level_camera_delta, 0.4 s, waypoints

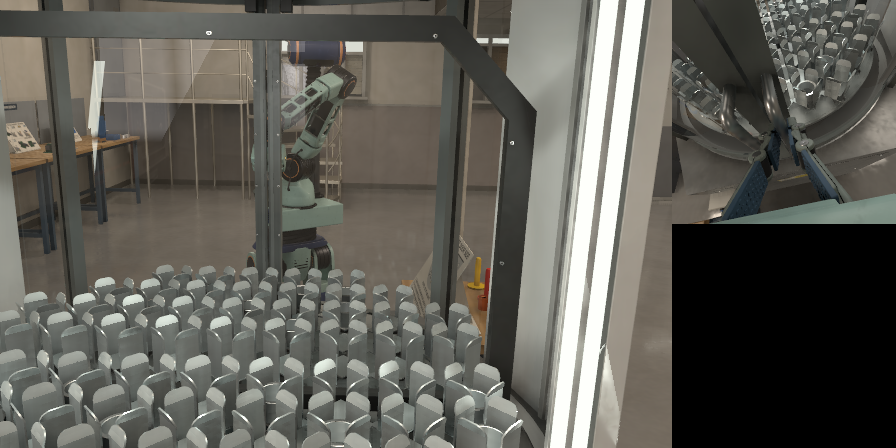R -198 317 1609, -3 66 -75, -100 -1 4, 13. Base. Camera 779, 0 23 97, 100 -2 0

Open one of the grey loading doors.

R440500500500500500496 B500500500
